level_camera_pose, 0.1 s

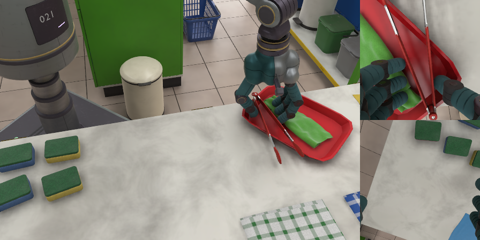R -494 520 302, 0 100 0, 79 0 62, 202, tips 0 -119 232, 37 116 235, 0 116 235, -37 116 235. L 274 755 765, 12 99 0, -99 12 -1, 50, tips 0 41 232, 37 -39 235, 0 -38 234, -37 -37 234. Camera 797, 0 72 69, 100 0 0
R376630326500600500579500562202t500500500i500500500m500500500r500500500 L568689441512599500401512499050t500500500i500500500m500500500r500500500

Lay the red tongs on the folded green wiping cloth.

L569689442511599501401511493052t500502500i500501500
